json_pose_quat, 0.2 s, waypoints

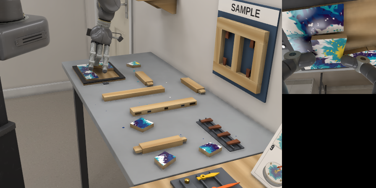R 615 105 863, -19 20 -96, -75 -66 1, 43, tips 0 -36 159, 30 127 155, 0 31 160, -30 126 155. Base. Camera -577 -792 1355, 80 44 -40, 48 -88 0
{"arm": {"position": [0.615, 0.105, 0.863], "rotation": [0.052, -0.902, 0.410, 0.128], "gripper": 0.043, "thumb": [0.000, -0.036, 0.159], "index": [0.030, 0.127, 0.155], "middle": [0.000, 0.031, 0.160], "ring": [-0.030, 0.126, 0.155]}, "base": [0.000, 0.000, 0.000]}

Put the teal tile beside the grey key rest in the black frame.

{"arm": {"position": [0.612, 0.106, 0.861], "rotation": [0.046, -0.915, 0.383, 0.121], "gripper": 0.028, "thumb": [0.000, -0.029, 0.156], "middle": [0.000, 0.020, 0.156], "ring": [-0.030, 0.127, 0.156]}, "base": [0.000, 0.000, -0.001]}
